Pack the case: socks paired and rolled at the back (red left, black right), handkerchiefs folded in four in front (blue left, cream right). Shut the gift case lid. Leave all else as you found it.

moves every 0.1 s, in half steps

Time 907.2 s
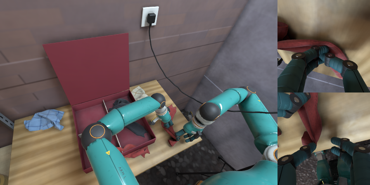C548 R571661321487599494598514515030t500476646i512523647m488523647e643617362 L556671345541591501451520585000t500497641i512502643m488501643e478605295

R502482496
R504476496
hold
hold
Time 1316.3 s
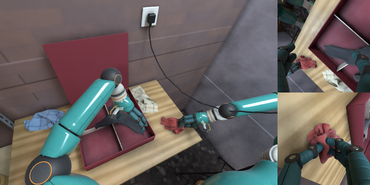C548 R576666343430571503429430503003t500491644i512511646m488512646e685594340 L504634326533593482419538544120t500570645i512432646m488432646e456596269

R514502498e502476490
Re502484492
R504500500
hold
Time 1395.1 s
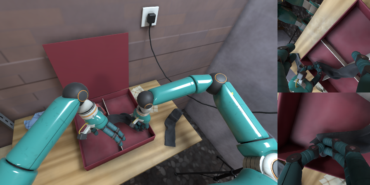C548 R516663337497600502418497557000t500494643i512506646m488507645e589592352 L482634308535593485415538536120t500570645i512432646m488432646e440595247

R498484502
R496484502502498502500
R496484500502498502500i500494497
R498490500t500507497m500493497
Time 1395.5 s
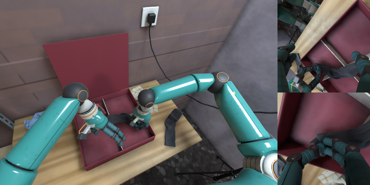C548 R515660337495600504417494556000t500495644i512506646m488507646e590590352 L482634308535593485415538536120t500570645i512432646m488432646e440595247

hold
hold
R496478504502494504500i500493497
R490454510502488506500
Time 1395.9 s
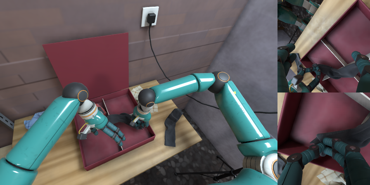C548 R515658338493600504416492554000t500495644i512506646m488507646e591589352 L482634308535593485415538536120t500570645i512432646m488432646e440595247

R488446510502486506500
R488450510504486506500
R488450512504486506500
R490450514504486506500
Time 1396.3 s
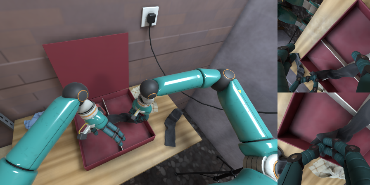C548 R512646340488599506412487545000t500495644i512506646m488507646e592585351 L482634308535593485415538536120t500570645i512432646m488432646e440595247

R490450514504486506500e506478494
R488448512504486506500e504478494
R492448508502484506500e508480496
R498450506502482506500
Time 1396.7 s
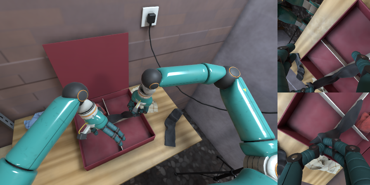C548 R510636342483598506408482536000t500495644i512506646m488507646e593581350 L482634308535593485415538536120t500570645i512432646m488432646e440595247

R502454506502482506500
R500452504502482508500
R500450504502482508500
R500450504500482506500
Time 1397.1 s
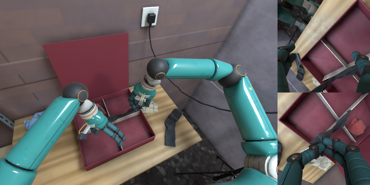C548 R509624343477597505405476521000t500495644i512506646m488507646e597578350 L482634308535593485415538536120t500570645i512432646m488432646e440595247

R500452506500482506500
R502452508502482508500
R502452508502482508500
R504452506502482506500e512484494
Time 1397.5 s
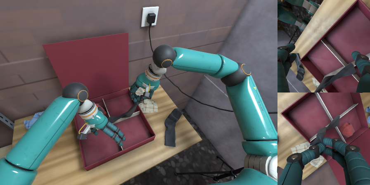C548 R510613345471596502405471508000t500495644i512506646m488507646e599576350 L482634308535593485415538536120t500570645i512432646m488432646e440595247

R510454500500480506500
R516452494500480506500
R518454492500480506500
R516454492500480506500
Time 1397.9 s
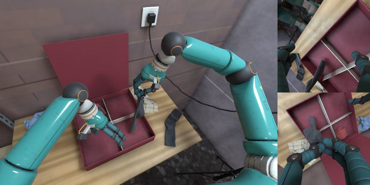C548 R512603344467594497406466493000t500495644i512506646m488507646e602574349 L482634308535593485415538536120t500570645i512432646m488432646e440595247

R518454492498478506500
R518454490498478504500
R516456490498480504500
R514458490500480506500
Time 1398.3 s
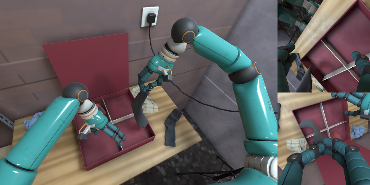C548 R516593342464593491410463479000t500495644i512506646m488506646e604572348 L482634308535593485415538536120t500570645i512432646m488432646e440595247

R516458492500480506500e508486494
R520458492498478504500e508486492
R526470483498478502500
R535488471500478500500
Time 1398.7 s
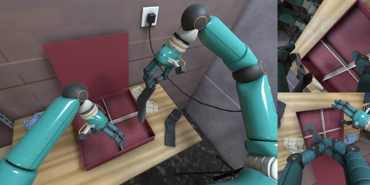C548 R521585339463591484416459465000t500495644i512506646m488506646e607570347 L482634308535593485415538536120t500570645i512432646m488432646e440596247

R539496465500478500500
R539496463500476500500
R539496463500476500500
R537498467500478500500
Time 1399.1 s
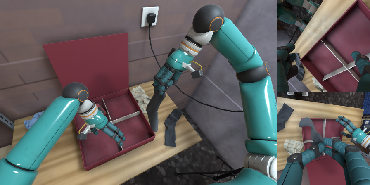C548 R528584332465591479422459452000t500495644i512506646m488506646e612571348 L482634308535593485415538536120t500570645i512432646m488432646e440595247

R529512471500484498500
R521526474500488496500e518506502
R517534476500490496500
R517534476502490498500
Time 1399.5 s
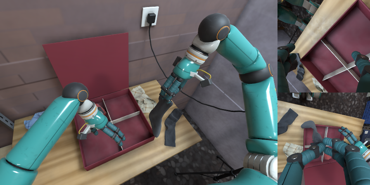C548 R534588325470592475428461442000t500495644i512506646m488506646e616573349 L482634308535593485415538536120t500570645i512432646m488432646e440595247

R516534478502490498500
R514530480500492498500
R508518488500496498500
R502506496
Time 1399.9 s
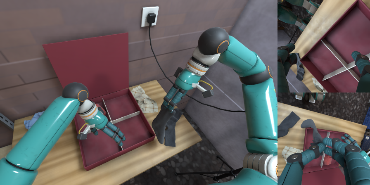C548 R537594321472593475431462438000t500495644i512506646m488506646e618575350 L482634308535593485415538536120t500570645i512432646m488432646e440595247

hold
R500500500
hold
hold
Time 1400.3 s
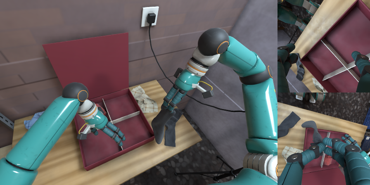C548 R537595321472593475431463438000t500495644i512506646m488506646e618575350 L482634308535593485415538536120t500570645i512432646m488432646e440595247

hold
hold
hold
hold
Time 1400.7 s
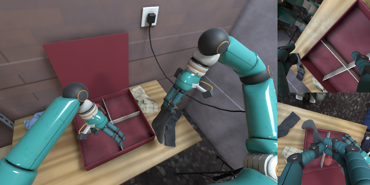C548 R537594321472593475431463438000t500495644i512506646m488506646e618575350 L482634308535593485415538536120t500570645i512432646m488432646e440595247

hold
hold
hold
hold
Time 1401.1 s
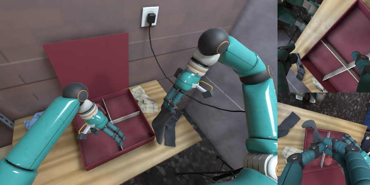C548 R537594321472593475431463438000t500495644i512506646m488506646e618575350 L482634308535593485415538536120t500570645i512432646m488432646e440595247

hold
hold
hold
hold
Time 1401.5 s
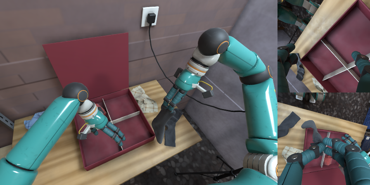C548 R537594321472593475431463438000t500495644i512506646m488506646e618575350 L482634308535593485415538536120t500570645i512432646m488432646e440595247

hold
hold
hold
hold
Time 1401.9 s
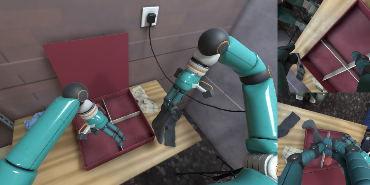C548 R537594321472593475431463438000t500495644i512506646m488506646e618575350 L482634308535593485415538536120t500570645i512432646m488432646e440595247

hold
hold
hold
hold
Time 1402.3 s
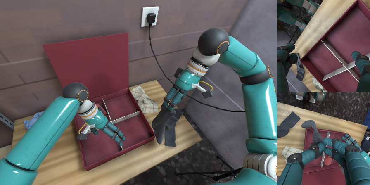C548 R537594321472593475431463438000t500495644i512506646m488506646e618575350 L482634308535593485415538536120t500570645i512432646m488432646e440595247

hold
hold
hold
hold
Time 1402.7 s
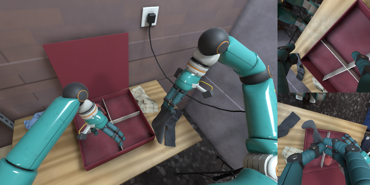C548 R537594321472593475431463438000t500495644i512506646m488506646e618575350 L482634308535593485415538536120t500570645i512432646m488432646e440595247

hold
hold
hold
hold
hold
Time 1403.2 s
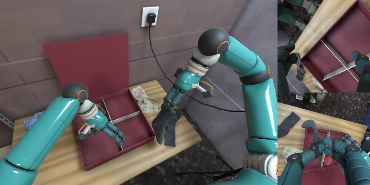C548 R537594321472593475431463438000t500495644i512506646m488506646e618575350 L482634308535593485415538536120t500570645i512432646m488432646e440595247

R510502484500498500500
R521506470498496502500
R523506465498496502500
R523506465498496502500
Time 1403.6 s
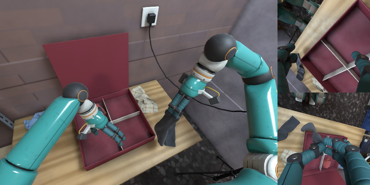C548 R541596315472592473433461437000t500495644i512506646m488506646e621576350 L482634308535593485415538536120t500570645i512432646m488432646e440595247

R525506465e522496494
R525508465498496500500e524494495
R527506467498496500500
R525506467498496502500
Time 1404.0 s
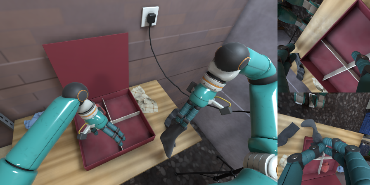C548 R547597307472592472435460435000t500495644i512506646m488506646e626575349 L482634308535593485415538536120t500570645i512432646m488432646e440595247

R525508465498496502500
R523508465498496500500
R521514470498496500500
R520522478498496502500
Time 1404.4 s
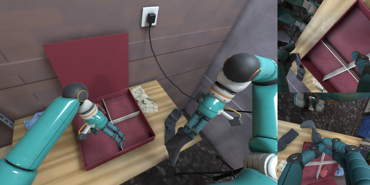C548 R552600300472591470437459434000t500495644i512506646m488506646e629575348 L482634308535593485415538536120t500570645i512432646m488432646e440595247

R522526483498496502500
R524526483498496502500
R522526485496496502500
R518528486
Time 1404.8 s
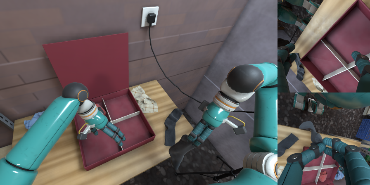C548 R557606296471590468440457433000t500495644i512506646m488506646e635578348 L482634308535593485415538536120t500570645i512432646m488432646e440595247

R512534490
R504538496e518510498
R502542500e516510498
R502542502
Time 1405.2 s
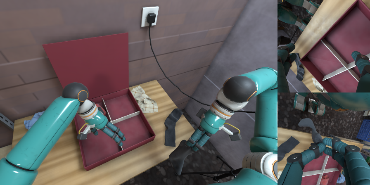C548 R558614296471590467440456433000t500495644i512506646m488506646e639581347 L482634308535593485415538536120t500570645i512432646m488432646e440596247

R502542502
R504540504
R504524518
R507508532502500500500
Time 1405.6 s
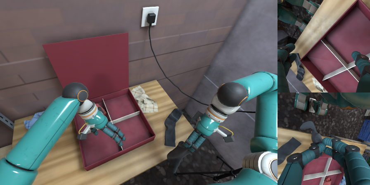C548 R559621298471590467440456433000t500495644i512506646m488506646e642584347 L482634308535593485415538536120t500570645i512432646m488432646e440596247

R507500538502500498500
R507498538502500498500
R507498540502500498500
R509498540504500498500
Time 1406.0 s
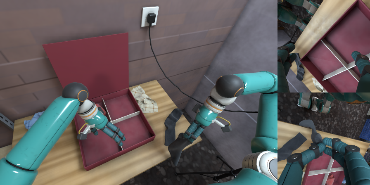C548 R560620307472591469439458432000t500495644i512506646m488506646e646586346 L482634308535593485415538536120t500570645i512432646m488432646e440596247

R507494540504500498500
R503490538502500498500
R501490540502500496500
R503490540504500496500
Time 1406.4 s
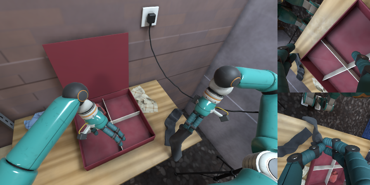C548 R561619316474592470438461432000t500495644i512506646m488506646e647586346 L482634308535593485415538536120t500570645i512432646m488432646e440596247

R503490540e504494498
R503490540502500498500
R503496540
R503502540502500500500
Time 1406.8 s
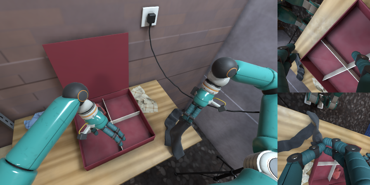C548 R562617325475593471438462431000t500495644i512506646m488506646e648586346 L482634308535593485415538536120t500570645i512432646m488432646e440595247

R503504542
R503502540
R501502524
hold
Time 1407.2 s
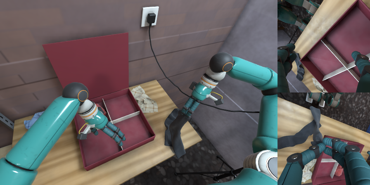C548 R563618331475593472438462431000t500495644i512506646m488506646e648587346 L482634308535593485415538536120t500570645i512432646m488432646e440595247

hold
hold
hold
hold
